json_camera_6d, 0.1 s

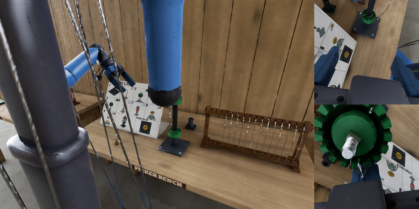R 63 -14 863, 3 92 40, -95 15 -28, 5. L -144 -87 848, 66 75 9, -32 38 -87, 94. Base. Camera 1309, -3 -92 -40
{"right": {"position": [0.063, -0.014, 0.863], "rotation": [0.315, 0.369, -0.874, -0.949, 0.148, -0.279], "gripper": 0.005}, "left": {"position": [-0.144, -0.087, 0.848], "rotation": [0.686, -0.540, -0.488, -0.315, 0.384, -0.868], "gripper": 0.094}, "base": [0.000, 0.000, 0.000]}

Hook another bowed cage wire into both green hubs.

{"right": {"position": [0.063, -0.010, 0.864], "rotation": [0.315, 0.370, -0.874, -0.949, 0.149, -0.279], "gripper": 0.000}, "left": {"position": [-0.144, -0.087, 0.848], "rotation": [0.686, -0.540, -0.488, -0.315, 0.384, -0.868], "gripper": 0.094}, "base": [0.000, 0.000, 0.000]}
